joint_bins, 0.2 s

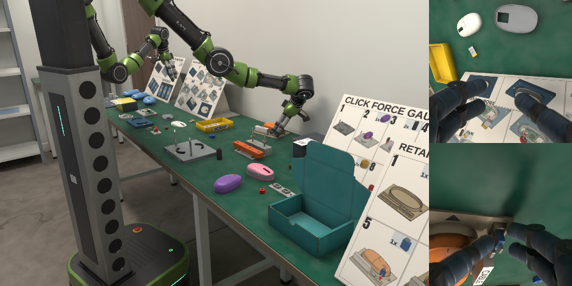R joints 43 36 41 42 -84 124, 509 -497 30, -27 44 -86, -94 -30 14, 13, tips 0 -15 145, 12 15 147, -12 15 147. L joints 1 14 110 -6 -109 -121, 530 175 204, -8 -48 -87, 48 75 -46, 28, tips 0 23 145, 12 -22 146, -12 -22 146. Torso joints 687. Base. Camera -686 -1239 505, 69 64 -35, 67 -74 -5

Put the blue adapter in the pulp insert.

128 128 128 128 128 128 27 128 128 129 128 128 128 128 127 128 128 128 128 128 128 128 56 128 128 128 128 128 128 128 128 128 128 128 128 128
